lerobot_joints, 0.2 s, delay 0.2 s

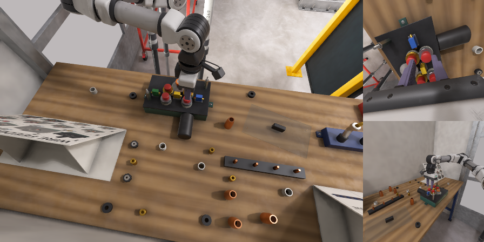R joints 44 107 -82 119 -71 89 -9, 631 127 122, 0 0 -100, 100 -9 0, 36. Torso joints 589. Base. Camera 988 156 609, -44 -7 -90, -16 99 0
{"j1.pos": 44.4, "j2.pos": 107.4, "j3.pos": -81.7, "j4.pos": 119.0, "j5.pos": -70.9, "j6.pos": 88.5, "j7.pos": -9.4, "grip.pos": 33, "t1.pos": 589.3, "forward.pos": 0.0, "left.pos": 0.0, "turn_left.pos": 0.0}

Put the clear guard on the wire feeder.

{"j1.pos": 24.5, "j2.pos": 108.7, "j3.pos": -87.1, "j4.pos": 107.2, "j5.pos": -71.3, "j6.pos": 86.6, "j7.pos": 1.4, "grip.pos": 33, "t1.pos": 589.3, "forward.pos": 0.0, "left.pos": 0.2, "turn_left.pos": 0.0}
